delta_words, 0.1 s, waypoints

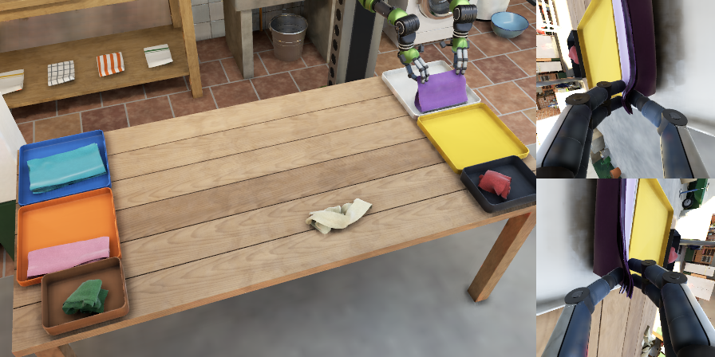R 636 1277 1705, 49 63 -61, 39 -78 -49, 2, tips 0 -8 146, 12 11 148, -12 11 148. L 809 1278 1765, -2 62 -78, 2 78 62, 0, tips 0 9 146, 12 -8 147, -12 -8 147. Base. Camera 1393, 0 74 67, 100 0 0

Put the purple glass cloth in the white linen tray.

R left 15 down 43 away 45 tipaway 6 tipleft 5 close 2t500509496i500490496m500490496 L left 15 down 41 away 44 tipaway 7t500490497i500509497m500507497 B500501500
